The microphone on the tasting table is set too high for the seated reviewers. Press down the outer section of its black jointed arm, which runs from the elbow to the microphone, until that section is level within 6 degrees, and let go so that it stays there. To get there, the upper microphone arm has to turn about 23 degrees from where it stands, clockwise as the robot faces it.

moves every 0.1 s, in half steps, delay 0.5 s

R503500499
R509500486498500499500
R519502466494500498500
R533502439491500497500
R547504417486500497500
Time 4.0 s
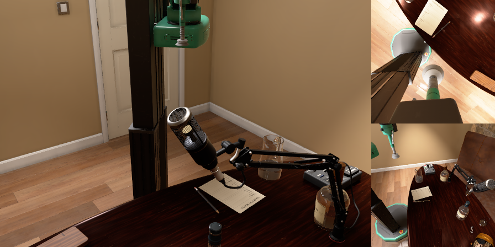C525 R498568547500600501485501401040e499459615

R554506403484500496500
R555508401483500494500
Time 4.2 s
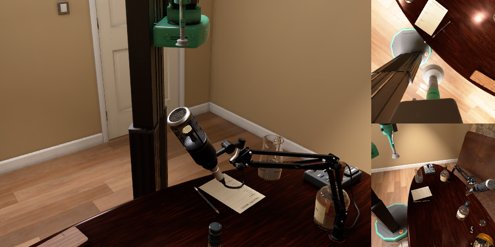C525 R498568547500600501485500401040e499459615

R554510403483500494500
R554510403481500495500
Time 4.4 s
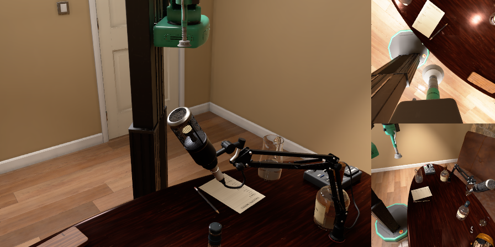C525 R501568540501600497484497401040e500460610

R552512404481500495500
R554514405481500493500
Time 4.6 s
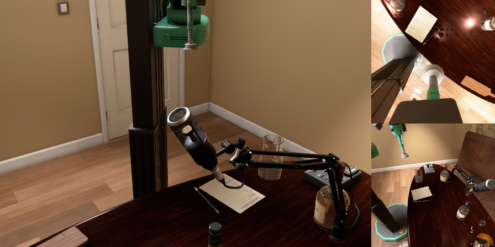C525 R507569530502600492485492402040e501461604

R554516405483500494500
R552518404482500496500
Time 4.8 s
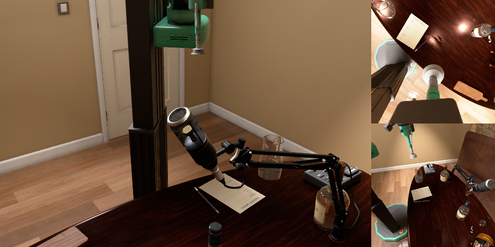C525 R511570521504599487484488402040e502462601

R552520404481500495500
R551522406481500493500
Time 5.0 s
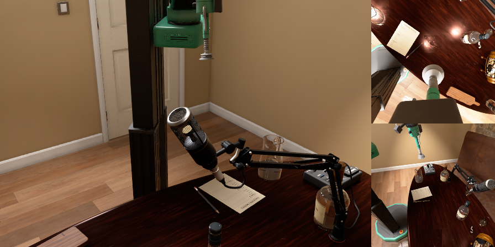C525 R518572508505598479484480403040e504466591

R551526406481500493500
R550530408481500495500
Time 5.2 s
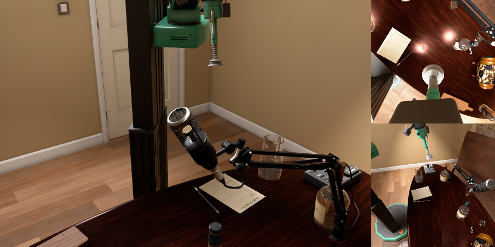C525 R524573498507596474484475404040e507470584

R550534410481500495500
R549538411481500495500
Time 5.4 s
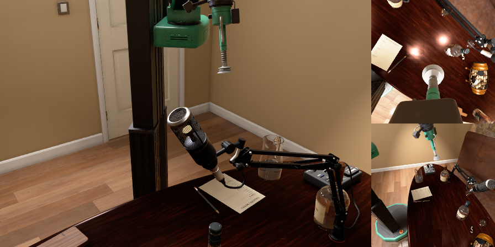C525 R530576487509594468483470406040e509474578

R548544413481500495500
R545548416481500493500
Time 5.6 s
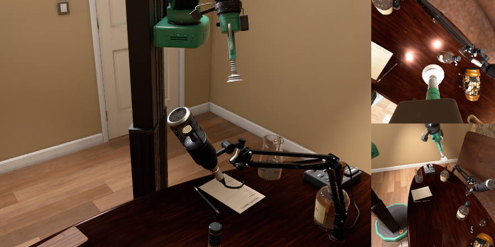C525 R534578479510593464483466408040e510477575

R538546431483500494500
R527538450486500497500
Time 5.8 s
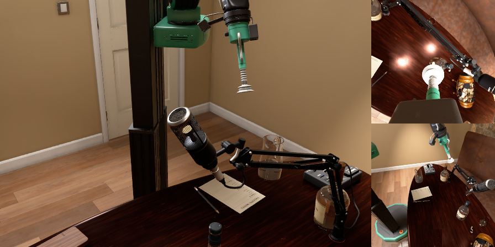C525 R541582466512589457482459410040e515487565

R515522471490500498500
hold
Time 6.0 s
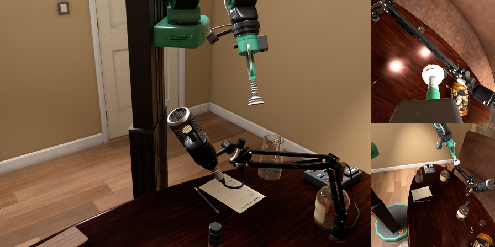C525 R545586459513587453482455413040e516491562

R499498502
hold
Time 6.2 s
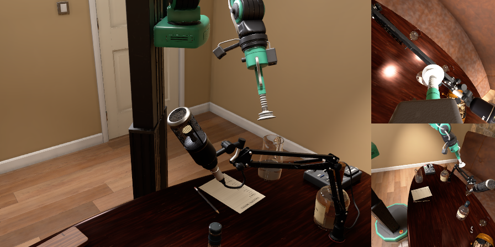C525 R550592450515584448480451415040e519500557

hold
hold
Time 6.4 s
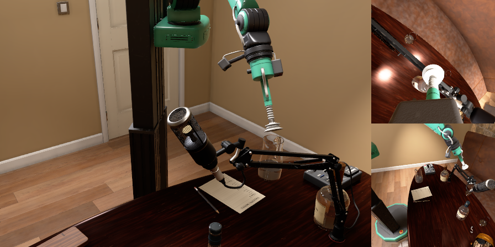C525 R552596445515582445480448417040e520507554

hold
hold
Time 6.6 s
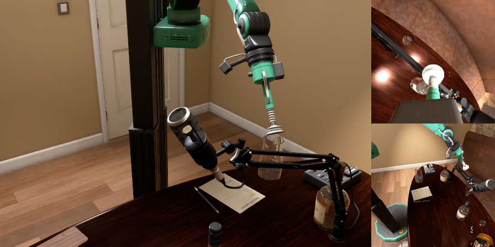C525 R553596444516581443480447418040e521509553

R499496504
hold
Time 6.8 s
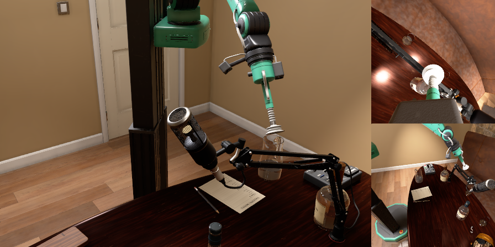C525 R553596444516581443480446418040e521509553

hold
R499500502
R501512498
R501526496
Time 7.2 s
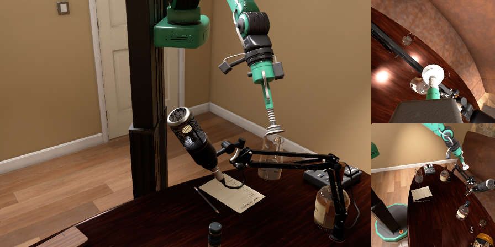C525 R553596444516581443480446418040e521509553

R503538497
R503544497
R501548498
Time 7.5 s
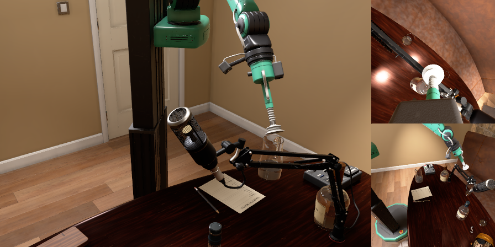C525 R552596444516581443480446418040e521509553

R496548501
R490546498
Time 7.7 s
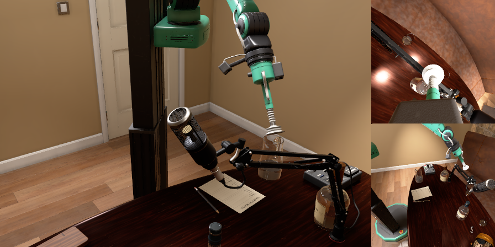C525 R553598444516581443480446418040e521511552

R487550500
R488550498
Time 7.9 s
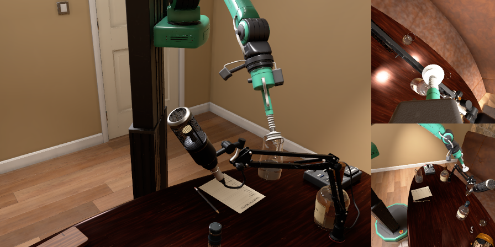C525 R553601443516581443480447418040e521513552

R492550499
R496544501
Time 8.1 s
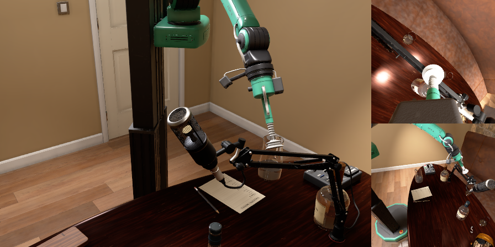C525 R553607443516581444480447418040e522517551

R497536501
R499524502
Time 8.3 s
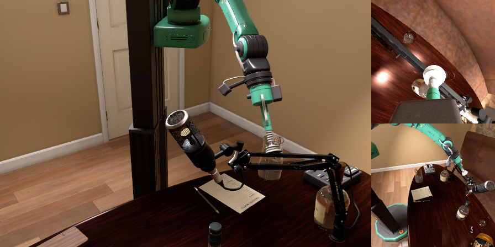C525 R552613442516581443480446418040e521523549

R499516502
R499508502
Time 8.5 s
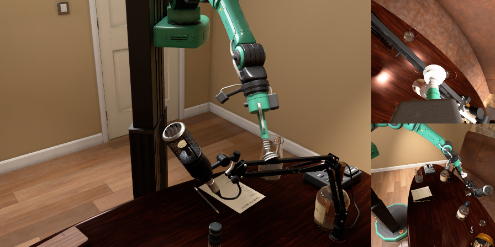C525 R551617442516581443480446418040e521525549

hold
hold
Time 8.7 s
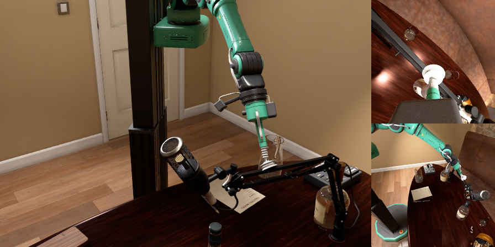C525 R550622442516581444480447418040e521529548

R497472514
R494444528502500501500
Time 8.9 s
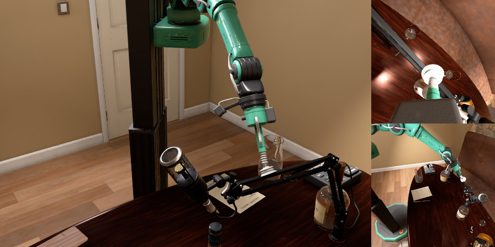C525 R550625441516581444480447418040e521531548

R489418541
R483418558504500501500
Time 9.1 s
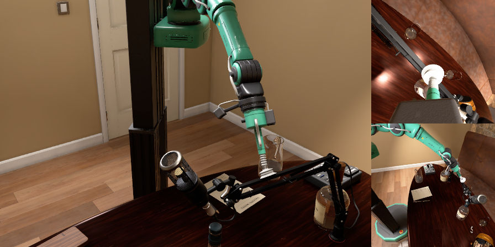C525 R550626441516581443480447418040e521533548

R481416565
R481424570504500501500
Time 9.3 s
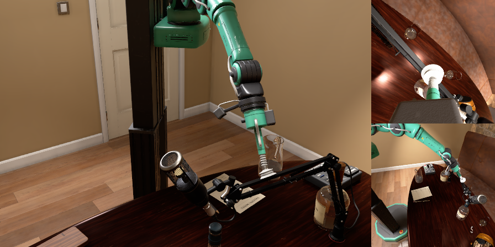C525 R550626441516581443480446418040e521533548

R481438565
R484452556504500501500
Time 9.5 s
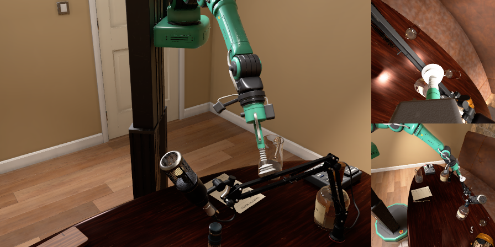C525 R550621444516581444480447418040e520524549

R490474533
hold
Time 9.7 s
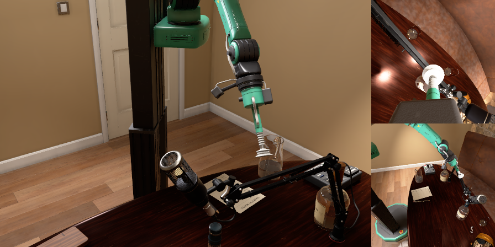C525 R548610451515582444480447417040e519506554

hold
hold
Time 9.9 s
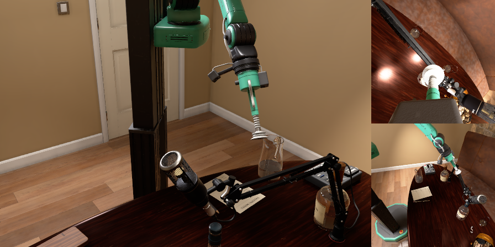C525 R546604457515582444480448417040e518501557

hold
hold
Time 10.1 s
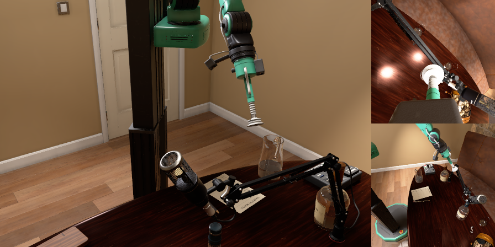C525 R544599463515582445480448417040e517494561

hold
hold
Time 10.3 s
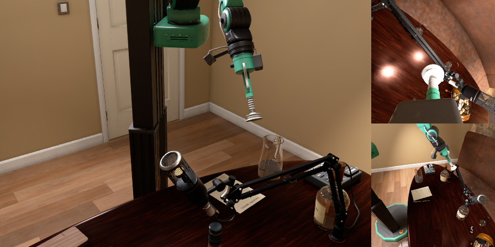C525 R544597465515583446480449416040e517492562

hold
hold
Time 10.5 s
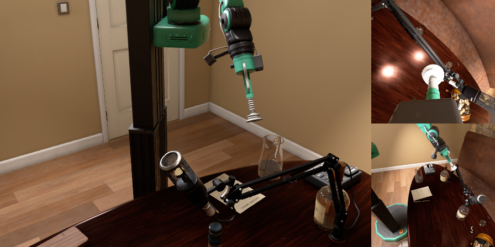C525 R544598464515583446480449416040e517492562

hold
hold
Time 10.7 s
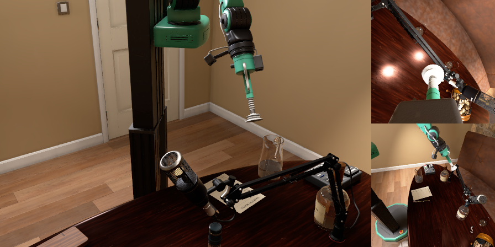C525 R544598464515583446480449416040e517492562

hold
hold
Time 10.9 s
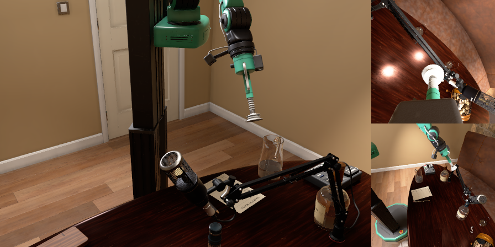C525 R544598464515583446480449416040e517492562

hold
hold
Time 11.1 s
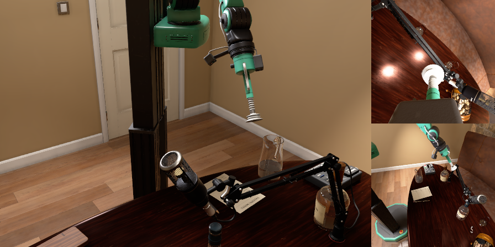C525 R544598464515583446480449416040e517492562

hold
hold
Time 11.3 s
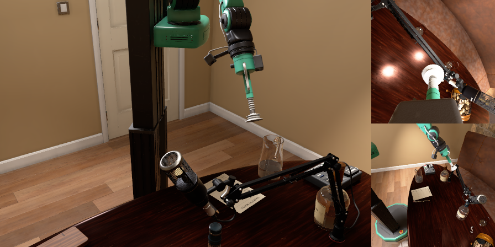C525 R544598464515583446480449416040e517492562

done
